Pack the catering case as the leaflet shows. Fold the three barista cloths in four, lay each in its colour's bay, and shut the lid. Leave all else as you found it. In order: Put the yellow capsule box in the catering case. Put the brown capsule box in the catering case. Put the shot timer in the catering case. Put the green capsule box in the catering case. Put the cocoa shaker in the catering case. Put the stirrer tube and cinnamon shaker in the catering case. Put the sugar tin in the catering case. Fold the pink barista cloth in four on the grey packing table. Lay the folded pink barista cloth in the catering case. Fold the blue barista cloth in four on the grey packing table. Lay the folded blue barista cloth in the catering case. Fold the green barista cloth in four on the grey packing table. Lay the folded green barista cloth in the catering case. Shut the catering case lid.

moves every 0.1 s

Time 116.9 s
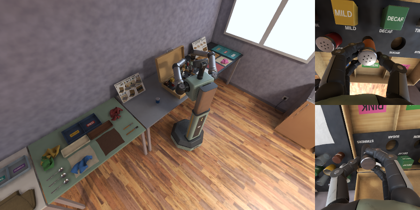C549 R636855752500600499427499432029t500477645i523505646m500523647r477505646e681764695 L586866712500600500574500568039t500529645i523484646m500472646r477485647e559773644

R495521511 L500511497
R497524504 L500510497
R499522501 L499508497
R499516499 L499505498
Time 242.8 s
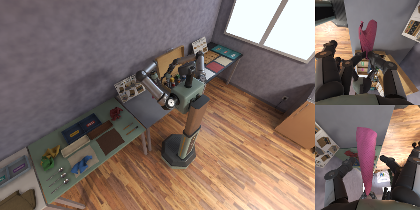C549 R519808607457582462567500425060t500460645i523601630m500538647r477601631e624725630 L493785587513598512433500574000t500508645i523422645m500496647r477423645e465699505

Rr500502498
Ri500502498
hold
R501501500
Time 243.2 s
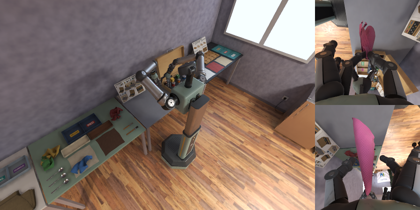C549 R519808607457582462567500425060t500460645i523601631m500538647r477602629e624725630 L493785587513598512433500574000t500508645i523422645m500496647r477423645e465699505

R505505503498500501500
R509510506497500503500t500499500m500501500
R514515510495500506500e519525502
R517519514494500507500t500498500m500502500e523529502
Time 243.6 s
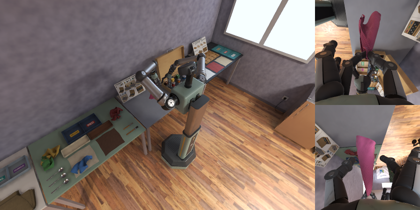C549 R523814611452577457567499425061t500460645i523601631m500539647r477602629e629731631 L492785587513598512433500574000t500508645i523422645m500496647r477423645e465699505

R518520516494500507500
R516519515494500508500t500498500m500502500
R516520513494500508500t500498500
R517519513494500507500t500498500m500502500e514523498
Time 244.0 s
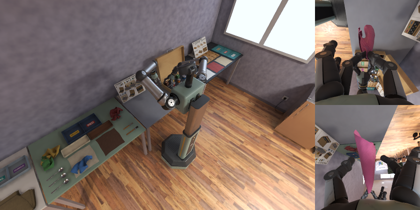C549 R530822618444566450567500426065t500458645i523601631m500540647r477602629e638740630 L493785587513598512433500574000t500508645i523422645m500496647r477423645e465699505

R517520514494500507500t500498500
R517521514494500507500t500498500m500502500
R515519512495500506500t500498500
R512514509496500505500
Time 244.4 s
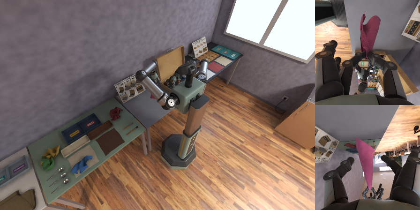C549 R537831624439556445567500426068t500457645i523601631m500542647r477602629e642748629 L493785587513598512433500574000t500508645i523422645m500496647r477423645e465698505

R509509505497501504500
R506505502
R503502500499500501500
hold
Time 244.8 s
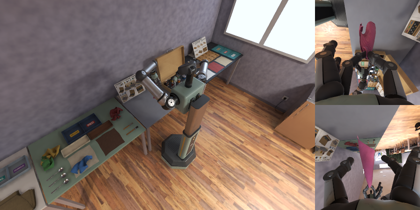C549 R539833626437553443567500425069t500456645i523601631m500542647r477602629e643751629 L493785587513598512433500574000t500508645i523422645m500496647r477423645e465698505

hold
hold
hold
R499499498
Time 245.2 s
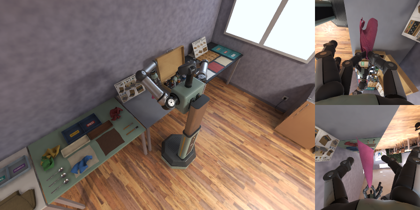C549 R539833626437553443567500425069t500456645i523601631m500542647r477602629e643751629 L493785587513598512433500574000t500508645i523422645m500496647r477423645e465698505

hold
R499498498
hold
hold
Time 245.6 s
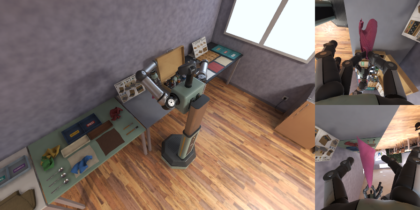C549 R539833626437553443567500425069t500456645i523601631m500542647r477602629e643751629 L493785587513598512433500574000t500508645i523422645m500496647r477423645e465698505

hold
hold
hold
hold
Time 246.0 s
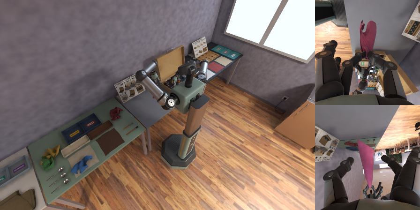C549 R539833626437553443567500425069t500456645i523601631m500542647r477602629e643751629 L493785587513598512433500574000t500508645i523422645m500496647r477423645e465698505

hold
hold
hold
hold
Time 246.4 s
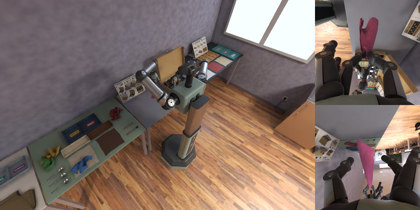C549 R539833626437553443567500425069t500456645i523601631m500542647r477602629e643751629 L493785587513598512433500574000t500508645i523422645m500496647r477423645e465698505

hold
hold
hold
hold
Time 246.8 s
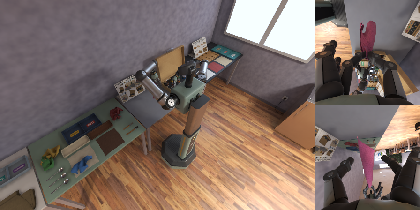C549 R539833626437553443567500425069t500456645i523601631m500542647r477602629e643751629 L493785587513598512433500574000t500508645i523422645m500496647r477423645e465698505

hold
hold
hold
hold
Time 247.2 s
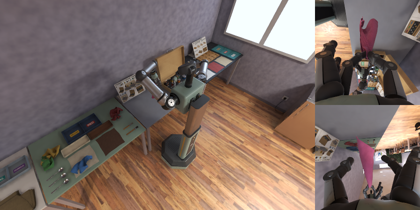C549 R539833626437553443567500425069t500456645i523601631m500542647r477602629e643751629 L493785587513598512433500574000t500508645i523422645m500496647r477423645e465698505

hold
hold
hold
hold
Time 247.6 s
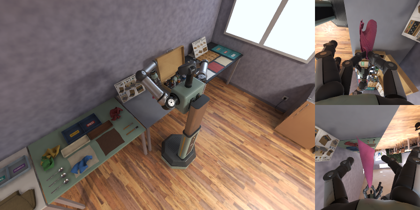C549 R539833626437553443567500425069t500456645i523601631m500542647r477602629e643751629 L493785587513598512433500574000t500508645i523422645m500496647r477423645e465698505

hold
hold
hold
hold
